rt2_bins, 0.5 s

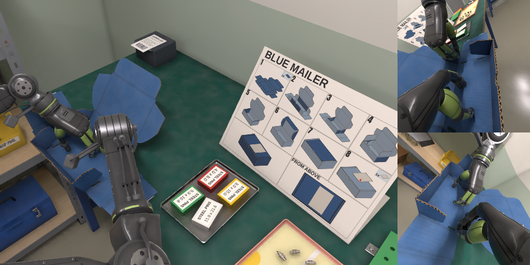R 543 -114 854, 20 -6 -98, 44 90 3, 1, tips 15 36 125, 24 51 126, 6 54 126, -10 40 66, -22 39 59. L 546 21 817, 1 0 -100, -25 97 0, 58, tips 15 -11 124, 24 -84 125, 6 -82 125, -9 -40 66, -21 -39 60. Base. Camera 106 -575 1506, 65 32 -69, 44 -90 0

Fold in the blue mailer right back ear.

0 117 140 114 136 125 89 255 130 143 121 126 120 124 127 121 123 128 128 123 129 128 125 128 128 128 128 128 128 144 128 127 128 128 129 128 128 127 128 128 128 128 128 128 128 128 128 128
